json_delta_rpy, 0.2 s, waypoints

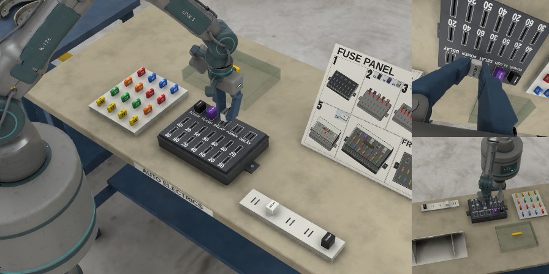R 484 -330 115, -2 1 -100, 18 98 1, 21. Base. Camera -552 -984 1221, 59 41 -70, 50 -86 -8

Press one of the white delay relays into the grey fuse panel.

{"arm": {"position": {"x": 20.4, "y": 18.9, "z": -12.8}, "rotation": {"roll": 0.3, "pitch": -0.3, "yaw": 0.0}, "grip": 0.00}}
